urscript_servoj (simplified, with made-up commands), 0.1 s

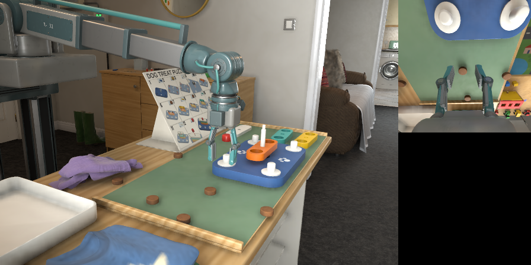R joints 5 81 156 156 0 -81 -93, 809 -69 92, 0 0 -100, 100 -5 0, 46. Torso joints 712. Camera 1121 -847 389, -42 87 -27, 90 44 1
servoj([0.0915, 1.4122, 0.156, 0.156, 0.0037, -1.4136, -1.6176])
rq_move(134)
set_torso([0.712])

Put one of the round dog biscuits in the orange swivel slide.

servoj([0.1455, 1.3831, 0.156, 0.156, -0.0009, -1.3848, -1.6701])
